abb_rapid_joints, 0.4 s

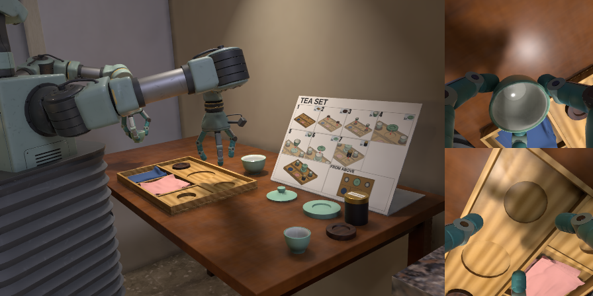R joints 108 51 -114 102 -110 93 41, 496 -305 104, 1 0 -100, -93 37 -1, 83, tips 0 -49 147, 43 25 146, -43 25 146. L joints 106 26 -111 84 -104 83 7, 600 135 130, 16 -7 -98, 90 -40 17, 47, tips 0 30 146, 27 -16 146, -29 -16 146. Torso joints 305. Base. Camera -536 -987 442, 82 52 -24, 52 -85 -7
T_ROB_R: MoveAbsJ [107.6,51.3,-113.5,101.8,-109.7,93.4,40.9], vmax, fine, tool0;
T_ROB_R: g_MoveTo 83.4;
T_ROB_R: Set_thumb [0.0,-49.5,146.5];
T_ROB_R: Set_index [43.4,24.7,146.4];
T_ROB_R: Set_middle [-43.1,24.8,146.4];
T_ROB_L: MoveAbsJ [105.8,26.5,-110.5,83.7,-103.5,82.9,6.8], vmax, fine, tool0;
T_ROB_L: g_MoveTo 47.5;
T_ROB_L: Set_thumb [0.0,30.4,146.2];
T_ROB_L: Set_index [27.2,-16.0,146.2];
T_ROB_L: Set_middle [-29.1,-16.0,146.3];
Set_torso [305.2];
Set_base [0.0,0.0,0.0];

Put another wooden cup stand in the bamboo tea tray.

T_ROB_R: MoveAbsJ [111.6,65.5,-116.5,104.4,-113.1,97.4,40.2], vmax, fine, tool0;
T_ROB_R: g_MoveTo 83.8;
T_ROB_R: Set_thumb [0.0,-49.7,146.5];
T_ROB_R: Set_index [43.6,25.0,146.4];
T_ROB_R: Set_middle [-43.7,25.5,146.4];
T_ROB_L: MoveAbsJ [105.8,26.5,-110.6,83.7,-103.6,82.9,6.8], vmax, fine, tool0;
T_ROB_L: g_MoveTo 32.5;
T_ROB_L: Set_thumb [-1.0,23.2,144.1];
T_ROB_L: Set_index [20.3,-12.6,144.1];
T_ROB_L: Set_middle [-18.7,-8.4,142.4];
Set_base [0.0,-0.1,0.0];
